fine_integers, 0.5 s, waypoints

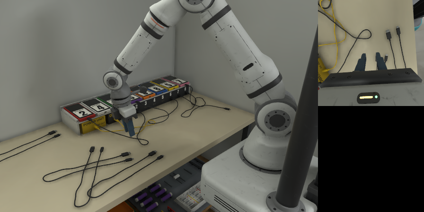R 486 229 85, -3 -18 -98, -99 15 0, 28. Base. Camera -250 708 600, 69 -58 -43, -65 -76 0
48552,22914,8540,19581,-22711,1807,2795,0,0,0

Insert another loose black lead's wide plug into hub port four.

47019,26917,3906,18575,-23546,1744,2795,0,9,-9
